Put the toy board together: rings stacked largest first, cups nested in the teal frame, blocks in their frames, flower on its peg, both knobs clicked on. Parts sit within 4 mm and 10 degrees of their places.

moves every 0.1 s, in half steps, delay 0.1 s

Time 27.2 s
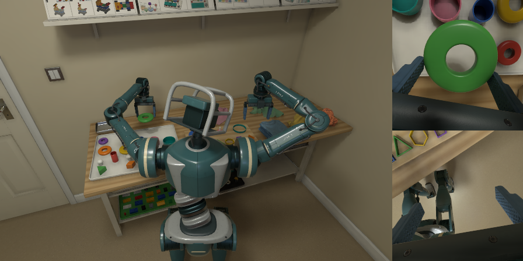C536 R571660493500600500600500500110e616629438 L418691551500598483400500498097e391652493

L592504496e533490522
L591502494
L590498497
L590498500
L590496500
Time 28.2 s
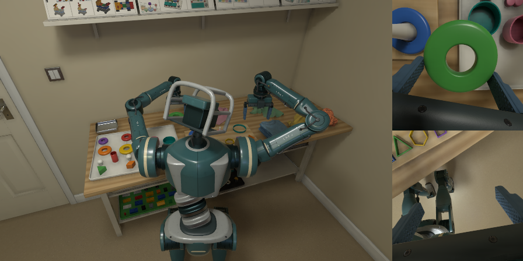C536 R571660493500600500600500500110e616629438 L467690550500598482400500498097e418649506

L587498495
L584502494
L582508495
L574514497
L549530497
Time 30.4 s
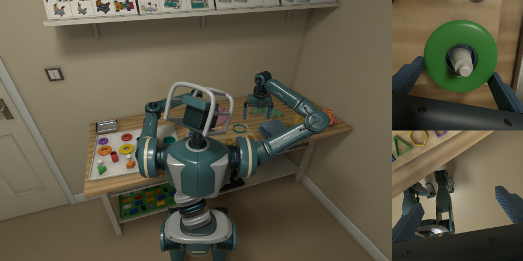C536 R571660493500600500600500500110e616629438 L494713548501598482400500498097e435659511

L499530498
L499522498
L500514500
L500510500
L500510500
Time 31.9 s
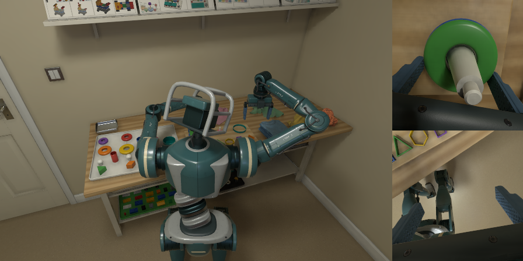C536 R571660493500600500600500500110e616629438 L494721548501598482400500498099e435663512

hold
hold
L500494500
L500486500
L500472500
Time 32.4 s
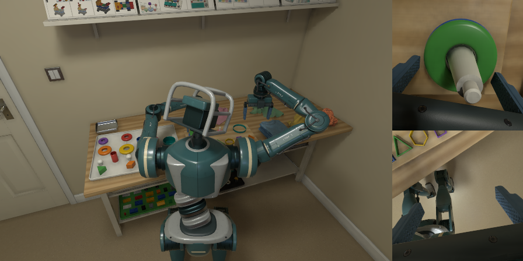C536 R571660493500600500600500500110e616629438 L494719548501598483400500498110e435662511

L500460500
L500448500
L501436497
L501430497
L499430498
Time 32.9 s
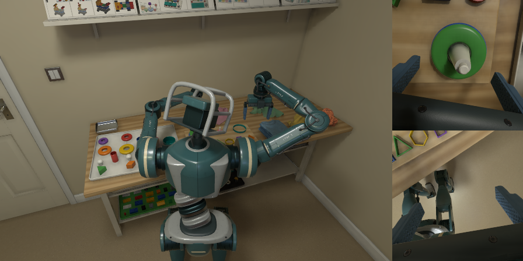C536 R571660493500600500600500500110e616629438 L494705547501598483400501498110e435655510

L500436500
L502444499
L502462496
hold
L500498500
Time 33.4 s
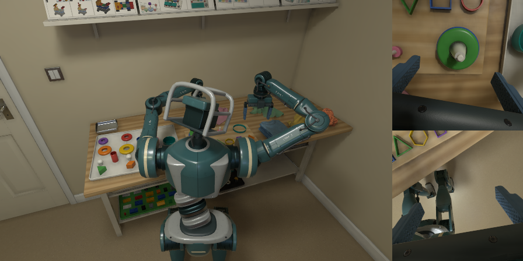C536 R571660493500600500600500500110e616629438 L495692547501598483400501498110e437650509

hold
hold
L488500500500496500496
L476502495501492502500
L462502489501488502500e451490495
L453502485503486501500
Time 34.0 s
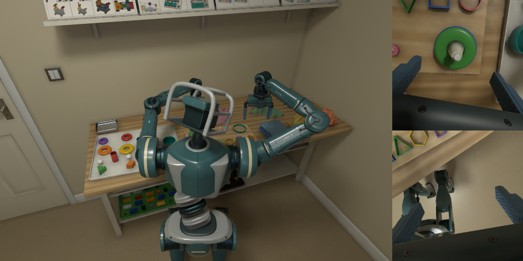C536 R571660493500600500600500500110e616629438 L490693546501599483400500493106e432649508

L442502482503482501500
L433502478501478502500
L424502476501476502500
L419504475504474502500
L415504477504472502500
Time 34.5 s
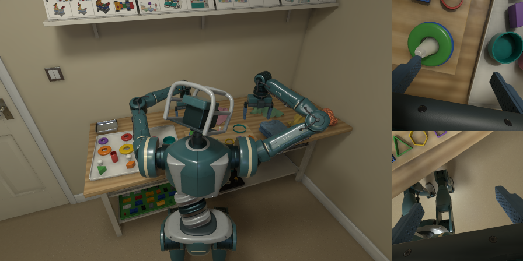C536 R571660493500600500600500500110e617629438 L474694541503599486403499475106e410648503

L415502475502472503500e419496459
L412500474502472503500
L414498473502474503500
L411502472502474503500
L411504472504472502500
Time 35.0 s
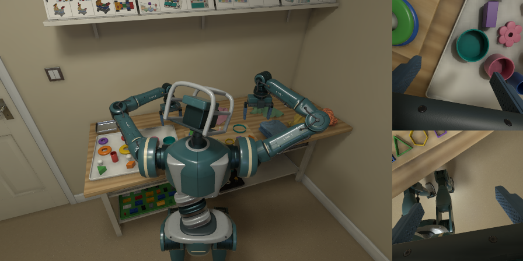C536 R571660493500600500600500500110e617629438 L451694533503599490412498452106e390649490

L411502472504472502500e436510440
L414500473502474503500
L415500472502474503500
L415504472502472503500
L414506473504472502500
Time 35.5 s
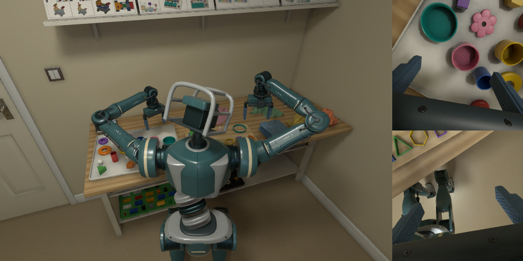C536 R571660493500600500600500500110e616629438 L428694526503600494428498431106e374654474

L413506476504474502500
L415504477502474503500
L414504478502472503500e470522439
L415506477504472502500
L417506476504472502500
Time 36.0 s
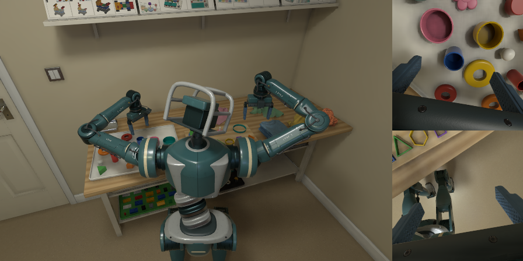C536 R571660493500600500600500500110e616629438 L404696519502600498448499415106e364661457

L434508480502470503500
L450512485502470503500
L454530484502482503500
L452548481
L463556487
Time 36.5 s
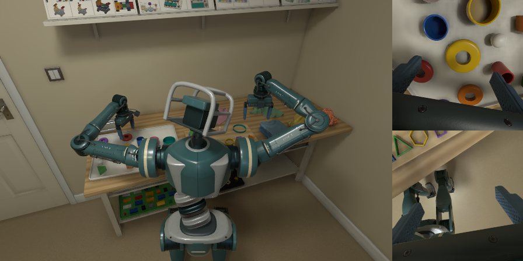C536 R572660493500600500600500500110e616629438 L389701513500600500468500405106e361669445

L480552493500500500500
L492540498
L497528499
L501514502
hold
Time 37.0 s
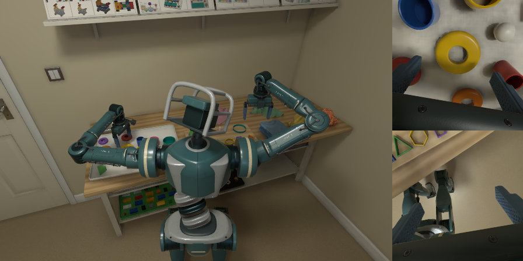C536 R571660493500600500600500500110e616629438 L384712512500600500467500405106e361671442

hold
hold
L499508498
L499518498
L499530498
L500538500
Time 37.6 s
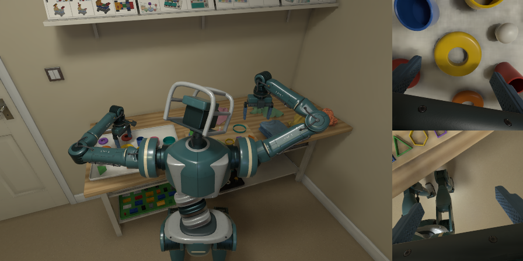C536 R571660493500600500600500500110e616629438 L384715512500600500467500405106e361672441

L501542497
L500542496
L501534497
L502526499
L501522502
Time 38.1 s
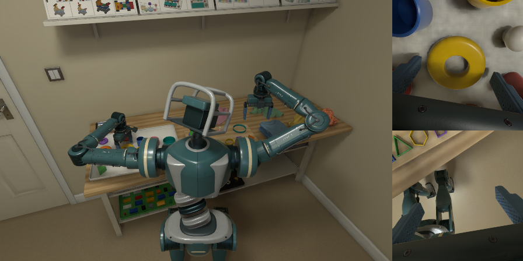C536 R571660493500600500600500500110e616629438 L385725511500600500467500405106e361673440

L501518502
L501510502
hold
hold
L500500500500500500494
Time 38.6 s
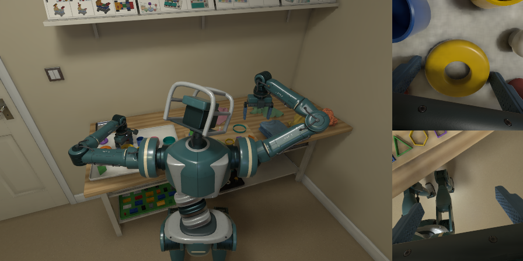C536 R571660493500600500600500500110e616629438 L385728512500600500467500405106e361673440

hold
L500500500500500500494
L500500500500500500494
L500500500500500500494
L500500500500500500494
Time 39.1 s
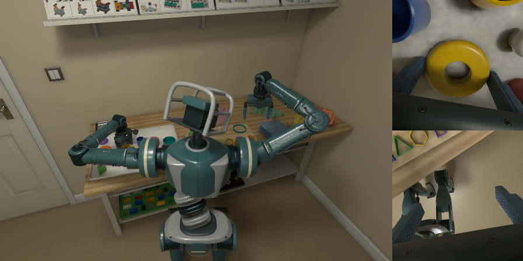C536 R571660493500600500600500500110e616629438 L385728512500600500467500405091e361673440

L500500500500500500494
hold
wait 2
L502490499
L502480499
L502466499
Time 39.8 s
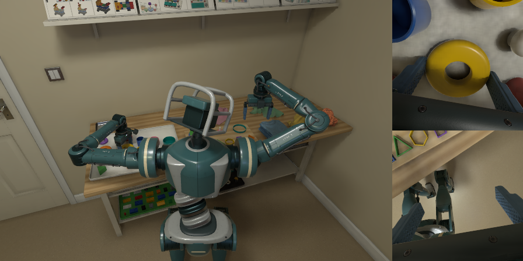C536 R571660493500600500600500500110e616629438 L385726512500600500467500405090e361673440

L499454498
L498438501
L499428503
L502420503
L506418503
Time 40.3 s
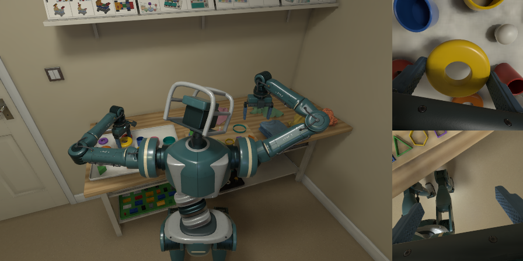C536 R571660493500600500600500500110e616629438 L385709512500600501467501405090e361671442

L521420504e506472527
L537424509
L557438516
L574458520
L584478522e520460551
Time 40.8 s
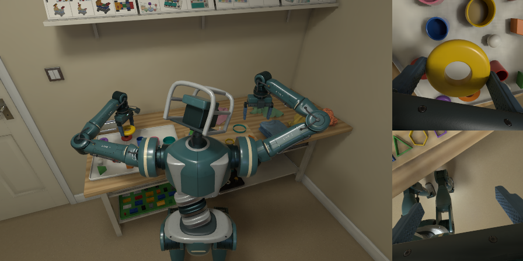C536 R571660493500600500600500500110e617629438 L397691515500600500468500405090e363663453

L588494521
L586502522
L585504523
L585502525
L588502526e539468556
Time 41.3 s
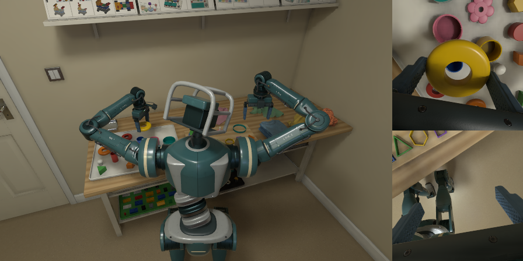C536 R571660493500600500600500500110e616629438 L420691521500600500468500405090e370654468

L585502525
L583500524
L585500523
L588500521
L588498521e558474550
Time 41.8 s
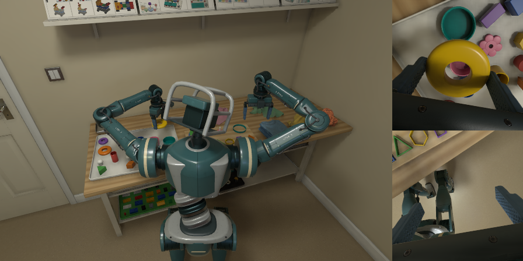C536 R571660493500600500600500500110e616629438 L443691528500600500467500405090e383647484

L585496521
L586496522
L587498524
L586500527
L587500529
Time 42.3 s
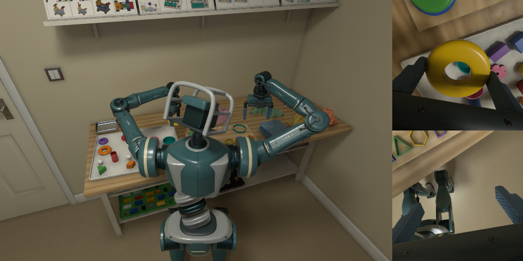C536 R571660493500600500600500500110e616629438 L466690535500600500468500405090e402643496

L589500528e583490533
L589498528
L586498527
L578502525
L561516518
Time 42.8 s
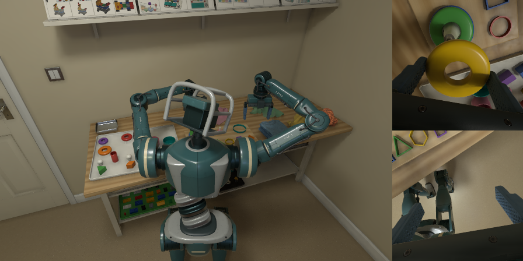C536 R571660493500600500600500500110e616629438 L489690542500600500468500405090e424642504

L544530512
L523540508
L509544504
L501544502
L498542501
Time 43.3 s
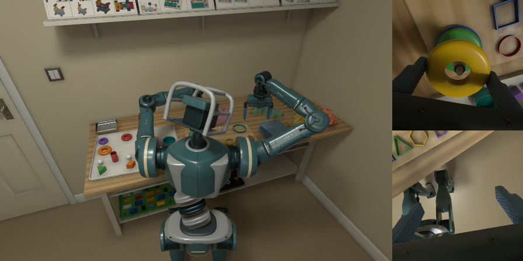C536 R571660493500600500600500500110e616629438 L495700544500600500468500405090e429647507

L497536499
L499528498
L499516498
hold
hold
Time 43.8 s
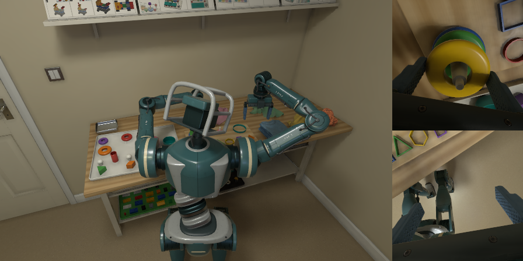C536 R571660493500600500600500500110e616629438 L494706544500600500467500405090e428649508

hold
L499506498
L499516498
L498524497
L497526495e496504500
L495526496
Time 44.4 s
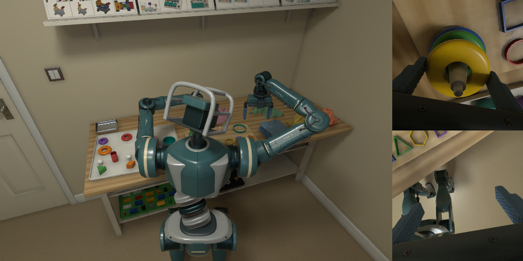C536 R571660493500600500600500500110e616629438 L494711543500600500467500405090e428651508

L496524498
L497520499
L498512501
L497510499
L499510498
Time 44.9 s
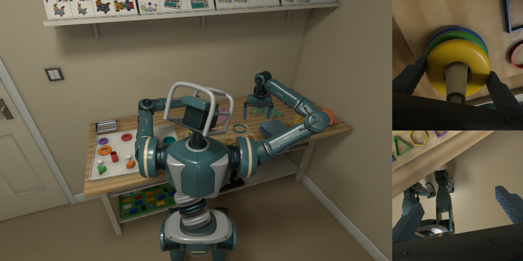C536 R572660493500600500600500500110e616629438 L494715543501600501467501405090e427652509

hold
hold
hold
L499502498498500501514
hold
hold
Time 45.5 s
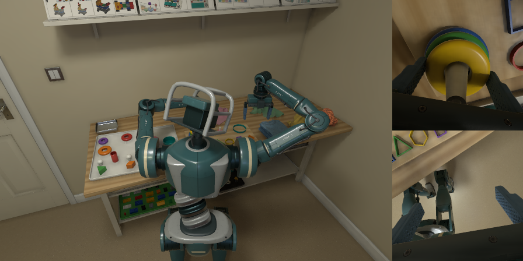C536 R571660493500600500600500500110e616629438 L494716543500600500468500405098e427653509

hold
L500496500
L500490500
L500480500
L501470502
